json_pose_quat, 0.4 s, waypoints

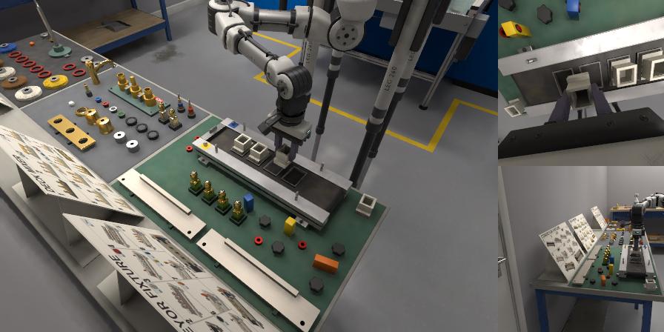R 585 37 133, 0 0 -100, -1 -100 0, 37. Base. Camera 1120 324 715, -54 -42 -73, -61 79 0
{"arm": {"position": [0.585, 0.037, 0.133], "rotation": [0.001, -1.000, 0.006, -0.001], "gripper": 0.037}, "base": [0.000, 0.000, 0.000]}

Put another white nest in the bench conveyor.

{"arm": {"position": [0.584, 0.009, 0.106], "rotation": [0.001, -1.000, 0.008, -0.002], "gripper": 0.027}}
